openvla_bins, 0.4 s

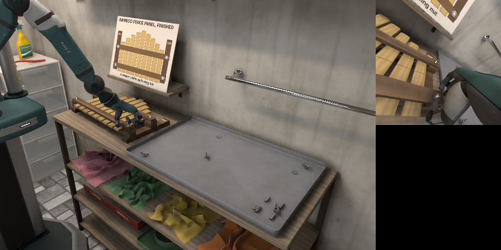R -249 8 1261, 0 89 46, 95 -15 28, 20, tips 17 22 106, 17 72 107, 6 43 74. Base. Camera 650, 0 -89 -46

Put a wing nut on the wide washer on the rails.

128 124 126 128 128 128 54 128 128 128 128 128 128 128 128 128 128 128 128
